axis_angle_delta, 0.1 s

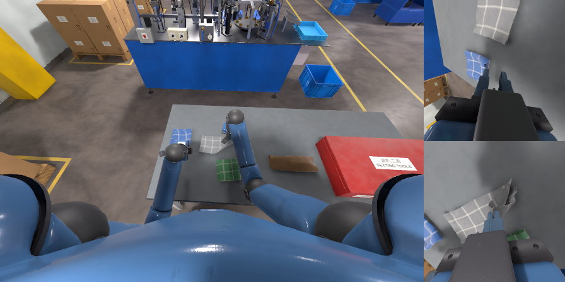R 562 -105 883, 19 0 -98, -32 -95 -6, 2. L 475 139 896, 53 -2 -84, -84 4 -54, 25. Base. Head 0 58. Camera 99 0 1582, 53 0 -85, 0 -100 0

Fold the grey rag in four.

right position: 0.4 0.9 0.1; rotation: -0.15 0.11 0.98 8.6; gripper: 0.1
left position: 0.3 1.3 0.4; rotation: 0.14 0.98 0.15 2.1; gripper: 2.8
base: 0.0 0.0 0.0
